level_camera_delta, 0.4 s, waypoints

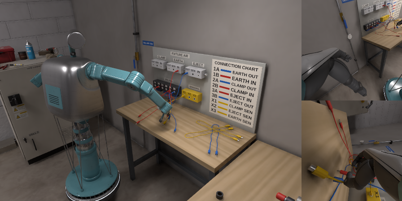R 71 734 1395, 42 74 53, -58 -23 78, 12, tips 18 28 107, 18 66 108, 6 43 74. L -707 559 1871, 21 91 -36, -87 0 -50, 96, tips 15 12 123, 21 -106 124, 4 -106 125. Base. Camera 790, -2 41 91, 100 6 0

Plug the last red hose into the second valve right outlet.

R505501504500500500501t500500500i500500500m500500500 L500500500 B500500500
